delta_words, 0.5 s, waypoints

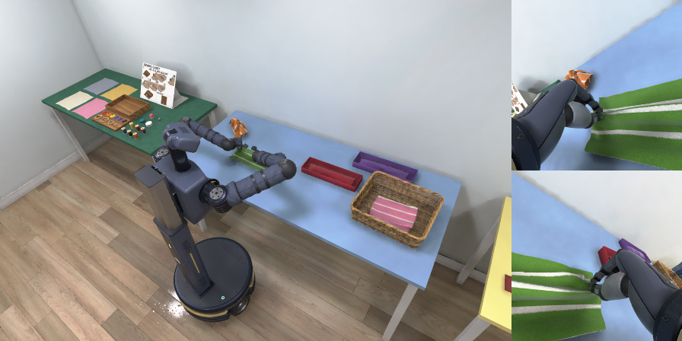R 25 1280 1379, 23 97 12, 84 -26 47, 0, tips 14 38 125, 17 52 126, 7 44 67, -10 42 60, -21 41 54. L -230 1282 1566, 6 96 26, -22 26 -94, 0, tips 11 -41 125, 17 -51 126, 7 -45 62, -10 -43 56, -22 -42 51. Base. Camera 1336, -7 69 72, 99 10 0

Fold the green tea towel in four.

R left 27 up 36 near 35 tipnear 6 ccw 5 tipleft 11t501509498i501492498m500500499r500500499l500500499 L left 22 up 30 near 28 tipnear 13 cw 5 tipleft 2t505486495i502513496m500500501r500500500l500500500 B500500500
